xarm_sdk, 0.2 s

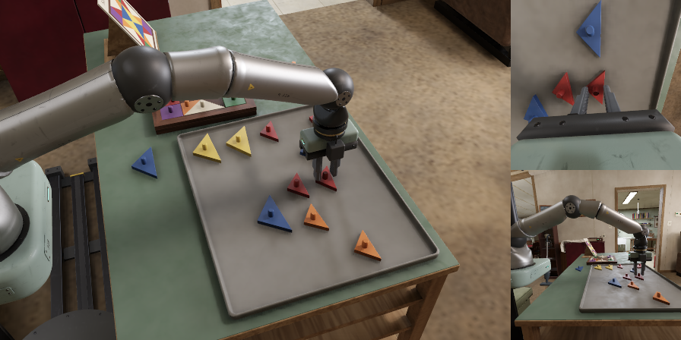R 730 -9 34, 0 0 -100, 100 0 0, 28. Base. Camera 395 -687 800, 18 68 -71, 95 -29 -5
arm.set_servo_cartesian([729.8, -8.8, 34.2, -179.7, -0.1, 90.3])
arm.set_gripper_position(215)
base.move(0.0, 0.0, 0.0)

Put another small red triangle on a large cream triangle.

arm.set_servo_cartesian([730.0, -8.7, 31.9, -179.8, -0.1, 90.2])
